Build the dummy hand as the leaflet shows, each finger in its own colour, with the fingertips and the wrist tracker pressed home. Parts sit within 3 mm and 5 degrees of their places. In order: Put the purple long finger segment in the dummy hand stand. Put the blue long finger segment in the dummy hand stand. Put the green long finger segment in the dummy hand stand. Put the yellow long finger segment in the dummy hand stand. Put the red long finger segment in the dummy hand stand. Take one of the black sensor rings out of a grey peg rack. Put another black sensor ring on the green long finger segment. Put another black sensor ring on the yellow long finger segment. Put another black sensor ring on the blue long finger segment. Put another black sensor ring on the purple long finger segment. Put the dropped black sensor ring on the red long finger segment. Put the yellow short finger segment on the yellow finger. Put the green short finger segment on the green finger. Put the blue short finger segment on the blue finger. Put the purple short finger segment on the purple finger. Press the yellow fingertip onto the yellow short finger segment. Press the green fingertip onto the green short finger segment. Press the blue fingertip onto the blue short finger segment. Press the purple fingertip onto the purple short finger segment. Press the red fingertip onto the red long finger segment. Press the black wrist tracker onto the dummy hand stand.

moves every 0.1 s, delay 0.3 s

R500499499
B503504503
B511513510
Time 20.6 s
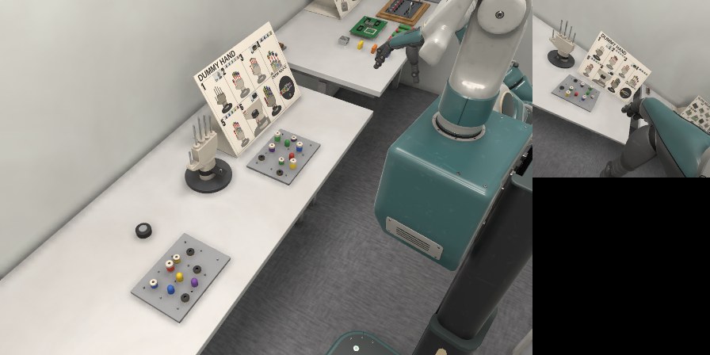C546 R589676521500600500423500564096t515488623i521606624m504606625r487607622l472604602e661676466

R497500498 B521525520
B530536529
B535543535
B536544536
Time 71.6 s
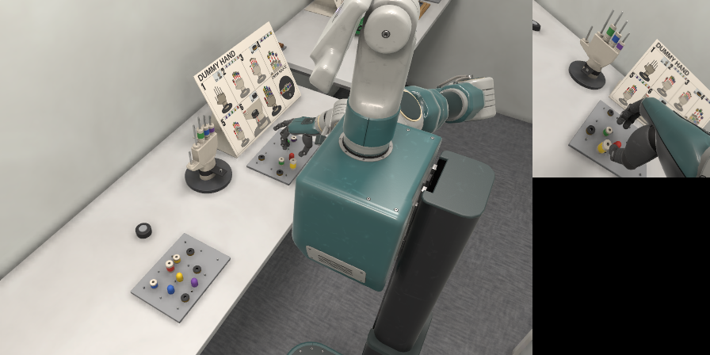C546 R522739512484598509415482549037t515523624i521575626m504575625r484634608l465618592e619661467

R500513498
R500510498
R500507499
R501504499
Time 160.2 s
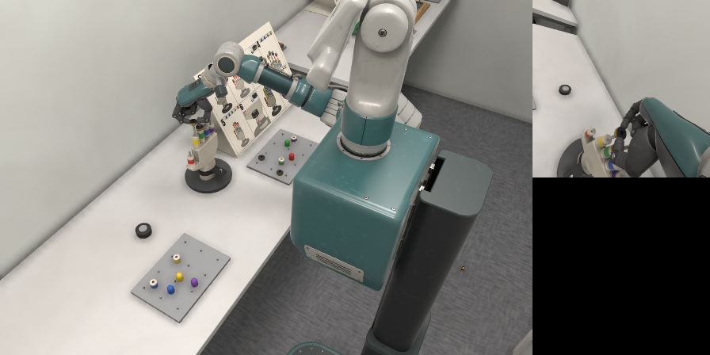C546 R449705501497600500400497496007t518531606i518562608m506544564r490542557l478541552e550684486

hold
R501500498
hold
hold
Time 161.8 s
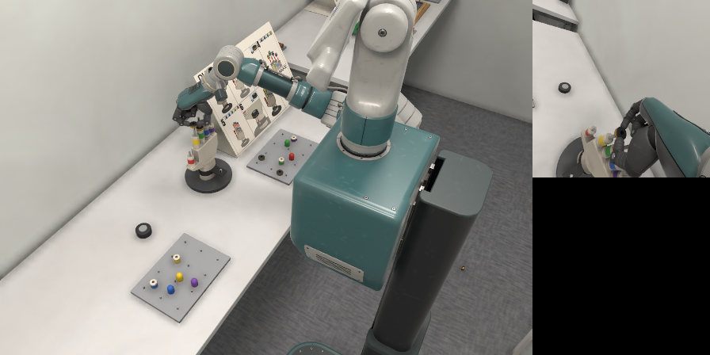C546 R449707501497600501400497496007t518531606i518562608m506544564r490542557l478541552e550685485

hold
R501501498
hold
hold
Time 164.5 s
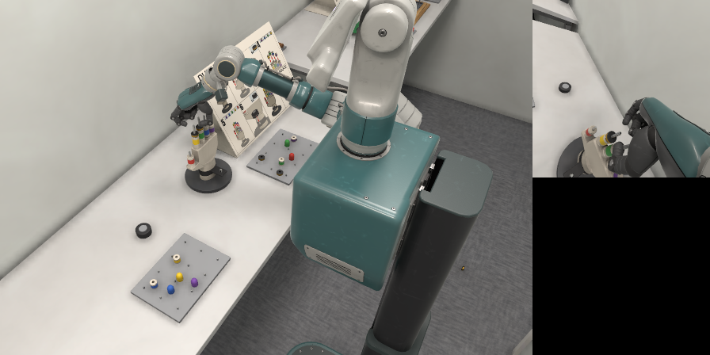C546 R450707501497600501400497496019t517523606i517571608m506543574r490540566l479539559e550685485

R529491506500512499500
R535502508499514499500
R537506509499515499500
R536508510499516499500
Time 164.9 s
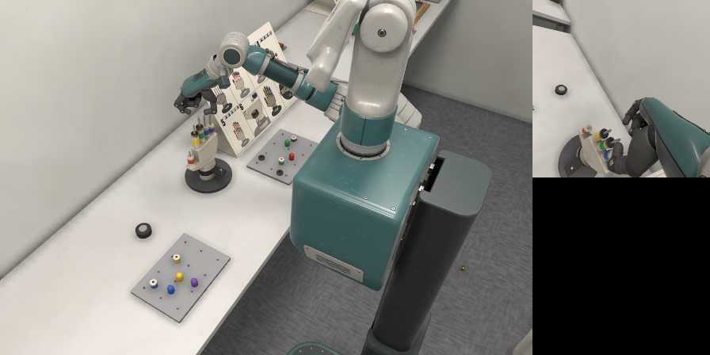C546 R455697502498600501400498504019t517523606i517571608m506543574r490540566l479539559e552681487

R534511510499516499500e534500494
R531518511500514499500
R526526512500512499500
R522531513500511499500
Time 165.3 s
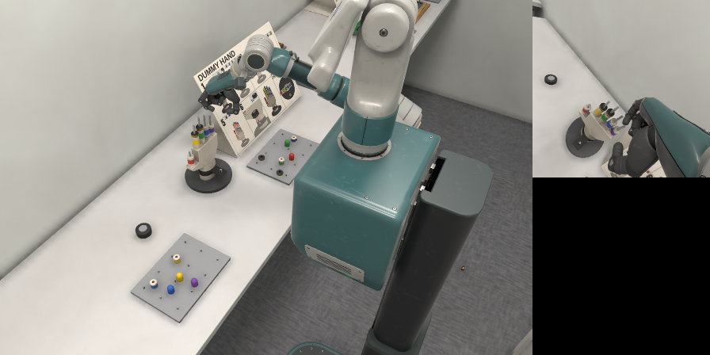C546 R470700507499600500404499527019t517523606i517571608m506543574r490540566l479539559e568680487

R519533512500510499500
R517533511500509500500
R516532511500509500500
R517532512501509500500
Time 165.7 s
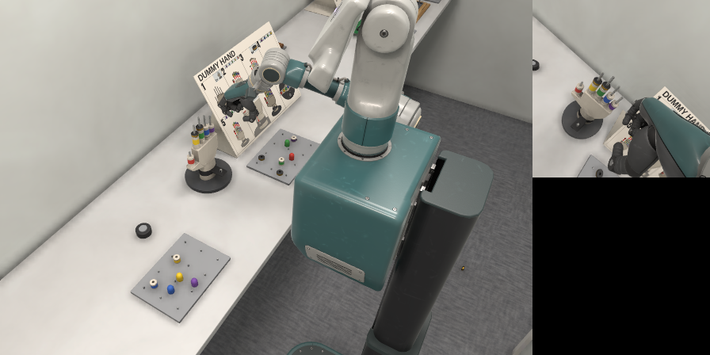C546 R481712513500600500410500544019t517523606i517571608m506543574r490540566l479539559e580682483

R517532513501509500500
R517532512500508500500
R517532512500508500500
R515534510501508499500
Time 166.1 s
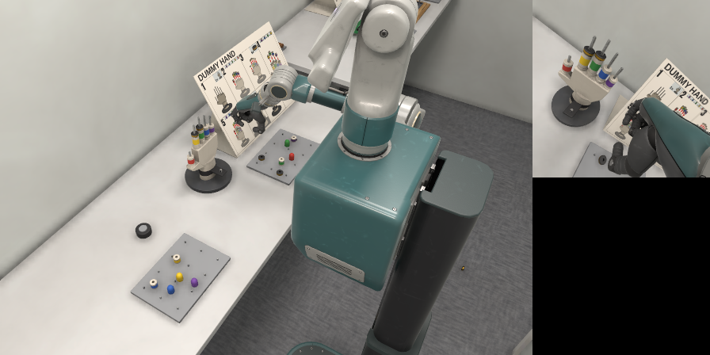C546 R487724518500600500416500554019t517523606i517571608m506543574r490540566l479539559e585685478

R513537508501507499500
R509537505500505500500
R505534502500503500500
R502528500
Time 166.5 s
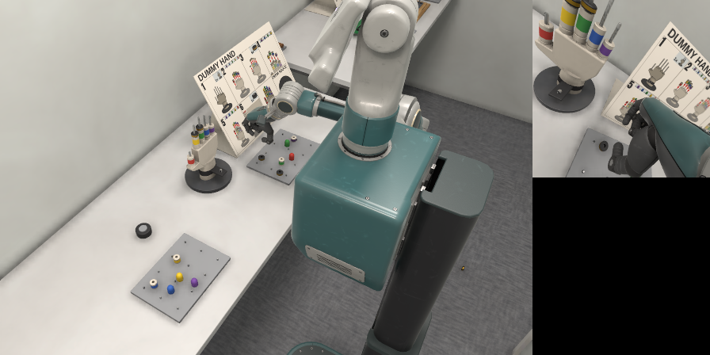C546 R494739523500600500423500564019t517523606i517571608m506543574r490540566l479539559e588690473

R501521499
R501514499
R501510499
R500507499
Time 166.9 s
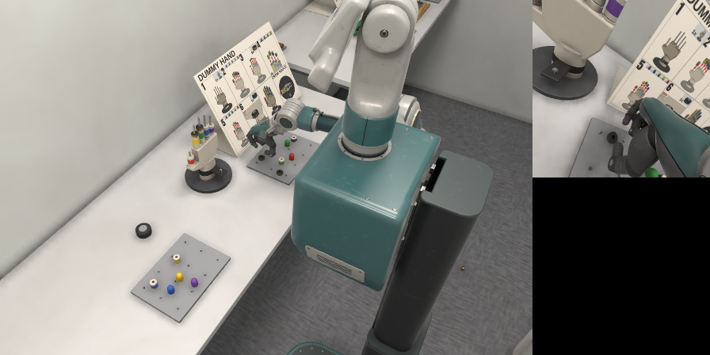C546 R497753525500600499426501568019t517523606i517571608m506543574r490540566l479539559e586695469

R500506500
R500505500
R500504499
R500503499
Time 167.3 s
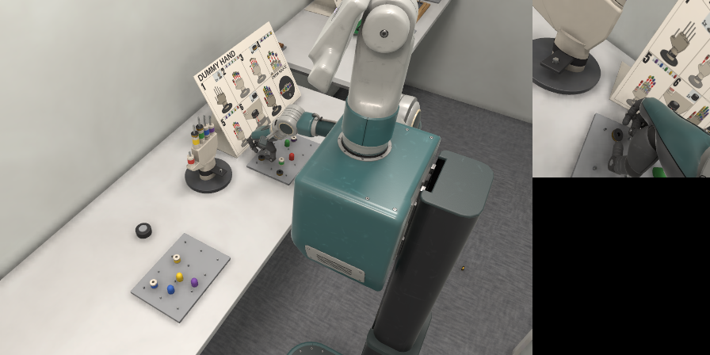C546 R497759525500600499426501568019t517523606i517571608m506543574r490540566l479539559e585696467

hold
hold
hold
R501499499
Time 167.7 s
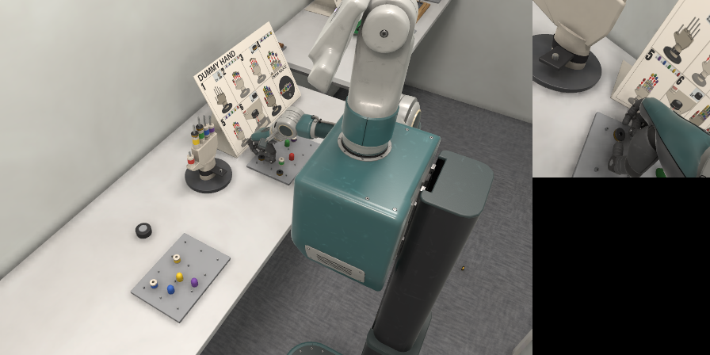C546 R497761526500600500426501568019t517523606i517571608m506543574r490540566l479539559e584697467

R502500499
R501502500
R501503499
R500502499
R501502499
hold
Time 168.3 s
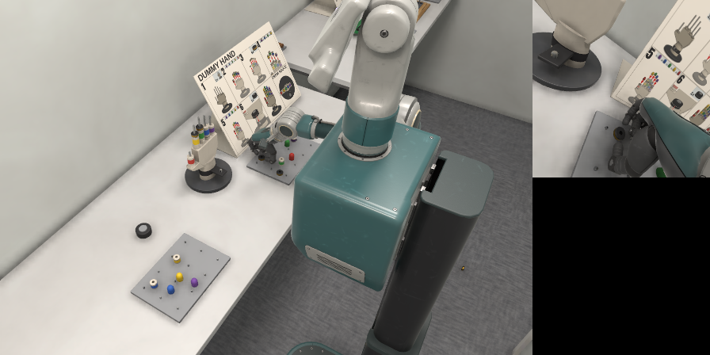C546 R497762526500600500426501568019t517523606i517571608m506543574r490540566l479539559e584697467

R500500498
hold
hold
Rt500503500i500497500
Rt500505500i500495500
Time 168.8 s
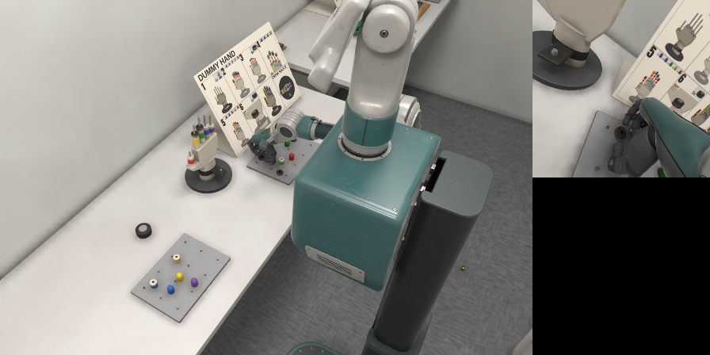C546 R497763526500600500426500568019t517523606i517571608m506543574r490540566l479539559e584697467

hold
Ri500495500
Ri500495500
Rt500501500
Rt500502500i500495500
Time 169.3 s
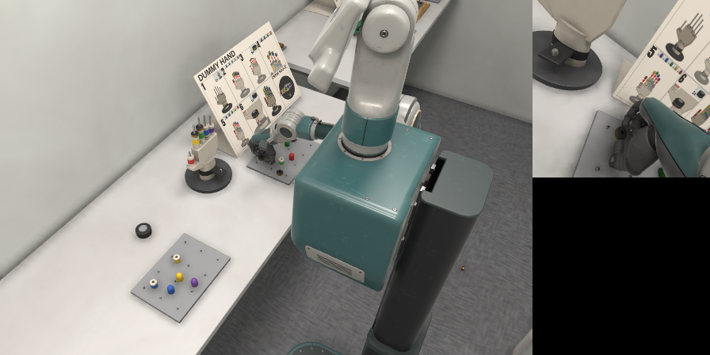C546 R497763526500600500426500568013t517527606i517567608m506543574r490540566l479539559e584697467

Rt500504500i500498500
Rt500501499i500499499
Rt501502498i501497498m500500497r500500497l500500498
hold
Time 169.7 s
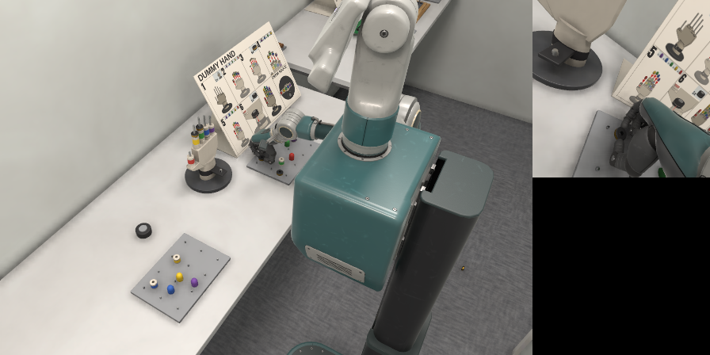C546 R497763526500600500426500568009t517529607i518562608m506543574r490540566l479539559e584697467

Rt501503499i501496499m500500497r500500497l501500497
Rm500500497r500500497
Rt499503500i500496499m500500497r500500497l501501498
Rt499502499m500500497r500500497l500500498
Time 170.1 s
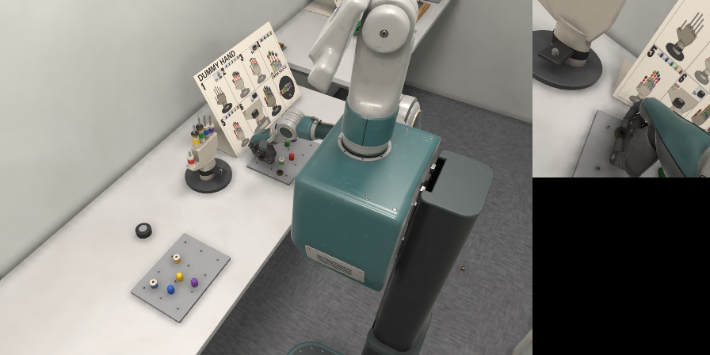C546 R497763526500600500426501568008t518530606i518562607m506544572r490540564l479539558e584697467

R500499499m500500497r500500497l500500498
R500497499
R501495499m500501497r500501498l500501498
R501492498
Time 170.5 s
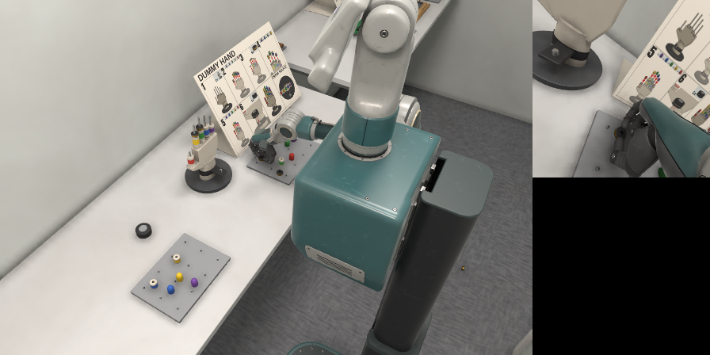C546 R497763526500600500426501568007t518530606i518562608m506544568r490540560l479540555e584697467

R501488498
R500483499i501495498r499501499l500501499
R500480499
R500476498
